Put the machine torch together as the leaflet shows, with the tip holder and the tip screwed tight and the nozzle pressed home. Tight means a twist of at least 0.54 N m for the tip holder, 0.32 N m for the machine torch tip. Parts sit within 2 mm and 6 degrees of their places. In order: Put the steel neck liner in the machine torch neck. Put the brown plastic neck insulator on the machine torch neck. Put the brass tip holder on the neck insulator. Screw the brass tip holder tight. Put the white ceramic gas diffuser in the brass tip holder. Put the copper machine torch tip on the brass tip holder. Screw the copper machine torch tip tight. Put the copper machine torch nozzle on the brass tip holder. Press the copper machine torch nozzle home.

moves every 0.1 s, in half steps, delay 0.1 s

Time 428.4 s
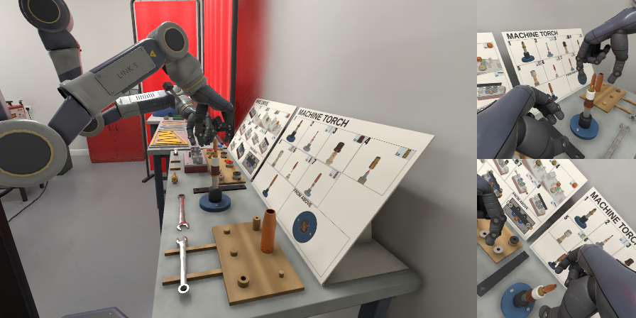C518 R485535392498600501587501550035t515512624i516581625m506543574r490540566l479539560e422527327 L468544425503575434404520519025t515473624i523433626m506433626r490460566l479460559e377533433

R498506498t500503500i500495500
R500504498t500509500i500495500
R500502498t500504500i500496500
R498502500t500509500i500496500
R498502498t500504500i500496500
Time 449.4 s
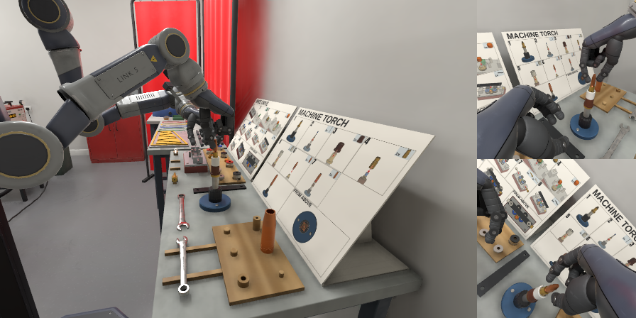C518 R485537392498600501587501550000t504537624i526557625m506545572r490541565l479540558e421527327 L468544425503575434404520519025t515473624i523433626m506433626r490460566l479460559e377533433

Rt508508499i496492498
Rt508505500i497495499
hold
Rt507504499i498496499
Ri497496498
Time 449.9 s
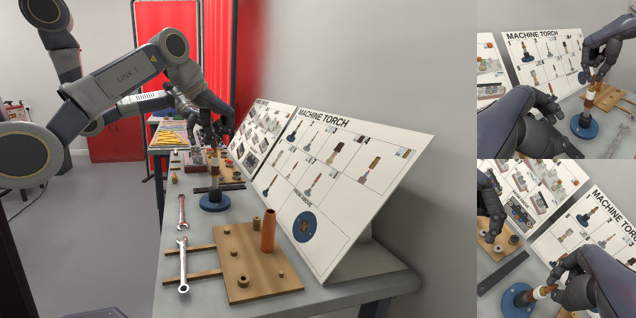C518 R485537392499600501587501550000t507540624i523553625m506545572r490541565l479540558e421527327 L468544425503575434404520519025t515473624i523433626m506433626r490460566l479460559e377533433

Rt508505498i497496498
Rt509505498i497496498
Ri497495498
Rt508507497
Rt507508497
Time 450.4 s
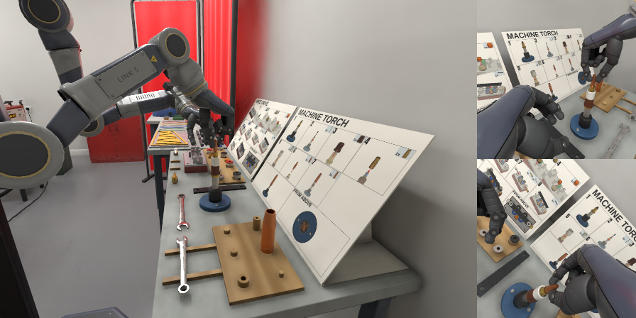C518 R485537392499600501587501550000t511537624i518556625m506545572r490541565l479540558e421527327 L468544425503575434404520519025t515473624i523433626m506433626r490460566l479460559e377533433

Rt504499500i498502500
Rt503497500i498505500
Rt503496500i499505500
Rt499497500i502503500
Rt493499500i506501500
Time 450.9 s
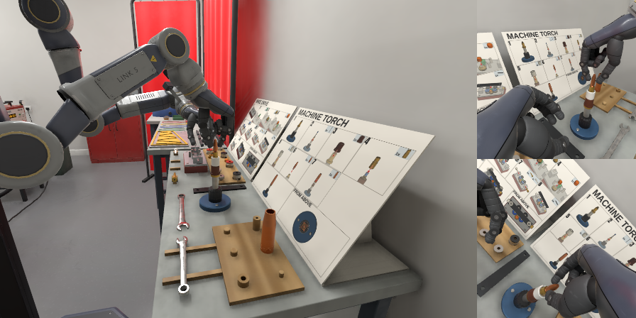C518 R485537392498600501587501550005t516533624i516561625m506545572r490541565l479540558e421527327 L468544425503575434404520519025t515473624i523433626m506433626r490460566l479460559e377533433

Rt489503500i509497500
Rt490505500i509495500
Rt495506499i504494499
Rt502507499i499493498
Rt507509499i496492498
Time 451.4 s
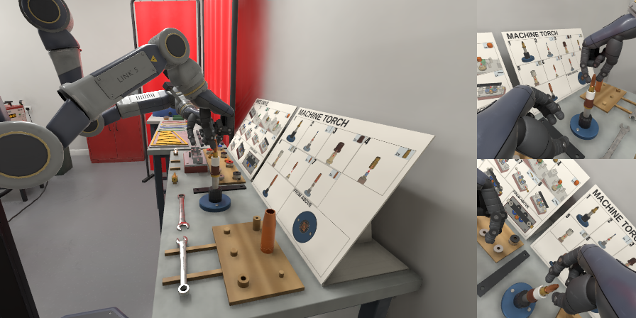C518 R485537392498600501587501550000t504538624i526556625m506545572r490541565l479540558e421527327 L468544425503575434404520519025t515473624i523433626m506433626r490460566l479460559e377533433

Rt508508499i496492498
Rt507504500i497496500
Rt507504499
Ri497497498
Rt508505498
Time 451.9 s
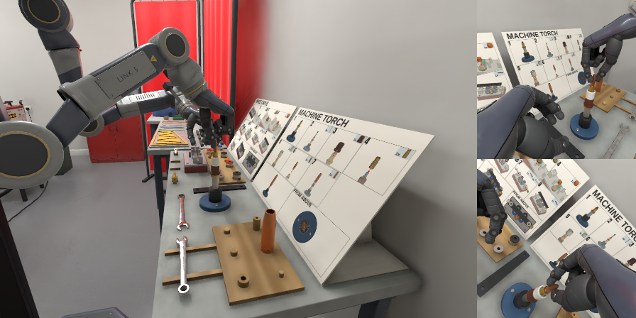C518 R485537392499600501587501550000t507540624i522553625m506545572r490541565l479540558e421527327 L468544425503575434404520519025t515473624i523433626m506433626r490460566l479460559e377533433

Ri497496497
Rt509506498i497495498
R498500498i497494498
hold
Rt507508497
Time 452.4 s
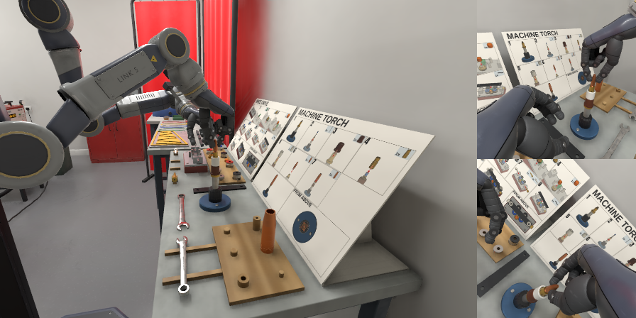C518 R485537392499600501587501550000t512537624i517556625m506545572r490541565l479540558e421527327 L468544425503575434404520519025t515473624i523433626m506433626r490460566l479460559e377533433

Rt503498500i499503500
Rt502495500i499506500
Rt500496500i500505500
Rt495498500i504502500
Rt491502500i508498500
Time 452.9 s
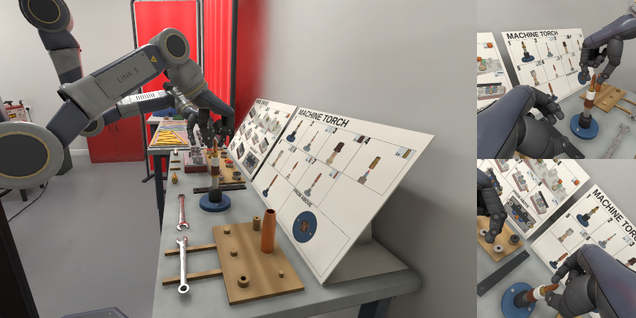C518 R485537392498600501587501550005t515533624i516561625m506545572r490541565l479540558e421527327 L468544425503575434404520519025t515473624i523433626m506433626r490460566l479460559e377533433

Rt490505500i510496500
Rt494506499i507495499
Rt499507499i501494499
Rt505508499i497492498
Rt507508499i495491498
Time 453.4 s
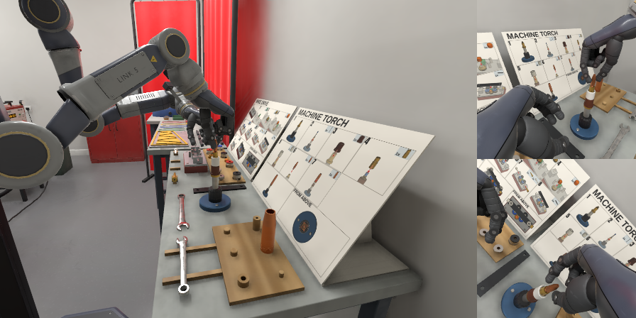C518 R485537392498600501587501550000t505540623i526555624m506545572r490541565l479540558e421527327 L468544425503575434404520519025t515473624i523433626m506433626r490460566l479460559e377533433

Rt507504500i496495499
Rt507504499
Ri498497498
Rt508505498i498496498
Rt508505498i497496498
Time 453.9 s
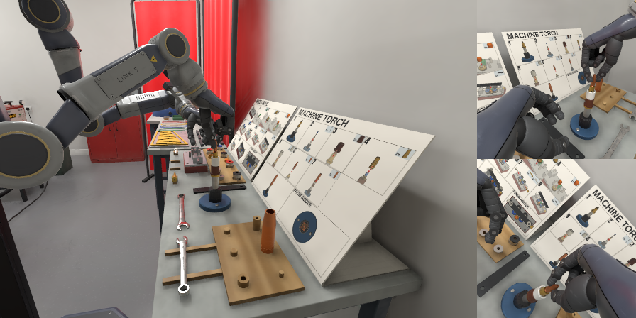C518 R485537392498600501587501550000t508539624i521554625m506545572r490541565l479540558e421527327 L468544425503575434404520519025t515473624i523433626m506433626r490460566l479460559e377533433

Rt509506498
Ri497495498
Rt508508498
Rt507508497
Rt504499500i499502500
